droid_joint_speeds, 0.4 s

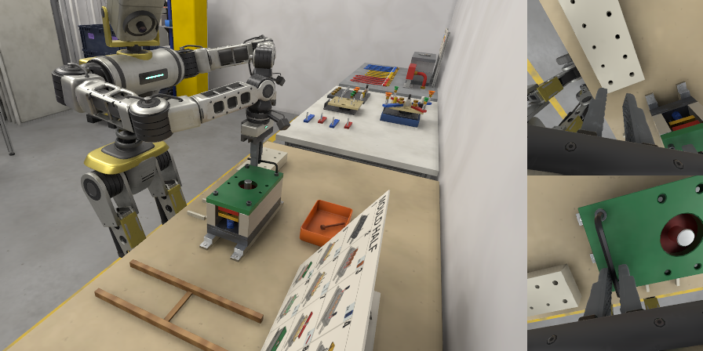R joints 86 9 -79 77 -97 100 63, 479 -1 1010, 0 -1 -100, 5 -100 1, 11. L joints 105 49 -94 115 -78 92 -57, 389 180 1052, 0 0 -100, 85 -53 0, 22. Torso joints 438. Base. Camera 888 -781 1436, -39 79 -47, 88 47 6

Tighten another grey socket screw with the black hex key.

[0.10, -0.25, -0.06, -0.75, 0.00, -0.09, -0.48, 0.91, 0.01, -0.01, 0.00, 0.00, 0.01, 0.01, 0.01, 0.80, -0.002, 0.000, 0.000, -0.002]
